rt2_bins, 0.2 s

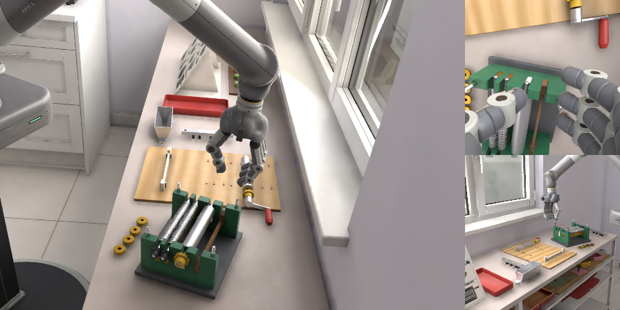R 597 296 197, -9 -2 -100, 96 28 -10, 35, tips 0 -30 176, 30 28 178, 0 28 178, -30 28 178. Base. Camera 961 -597 858, -32 78 -54, 89 44 10

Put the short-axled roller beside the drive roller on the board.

0 139 92 126 124 143 122 197 128 128 128 128 128 128 128 128 128 128 128 128 128 128 128
